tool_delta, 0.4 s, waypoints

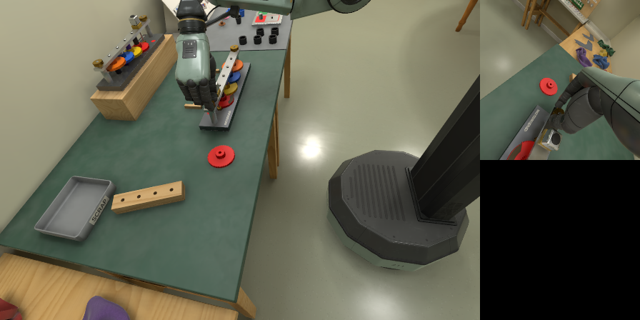R -138 394 513, 0 100 3, -15 3 -99, 9, tips 22 32 149, 22 69 150, 8 52 82, -13 48 73. Base. Camera 1310, -12 78 61, 99 15 0

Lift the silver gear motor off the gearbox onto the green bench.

R501501499500500500491t498512497i501491497m500500495r500502496 B500500500
